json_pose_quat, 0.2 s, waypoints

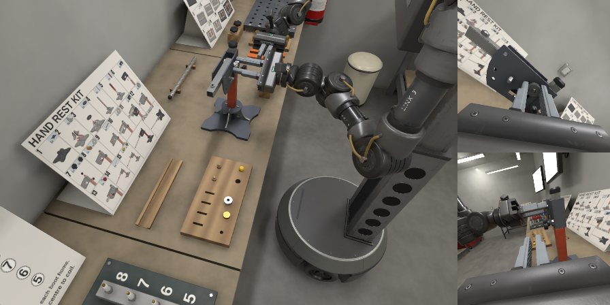R 468 -10 226, 1 100 0, 100 -1 1, 10. L 510 127 268, 100 -1 0, 0 -86 52, 24. Base. Camera 295 856 771, 20 -61 -77, -95 -33 1
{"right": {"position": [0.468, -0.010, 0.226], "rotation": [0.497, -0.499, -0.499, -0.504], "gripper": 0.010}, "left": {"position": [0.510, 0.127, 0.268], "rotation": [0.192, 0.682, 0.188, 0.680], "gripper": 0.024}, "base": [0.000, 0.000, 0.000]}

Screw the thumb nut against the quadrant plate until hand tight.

{"left": {"position": [0.511, 0.127, 0.266], "rotation": [0.144, 0.694, 0.141, 0.691], "gripper": 0.017}}
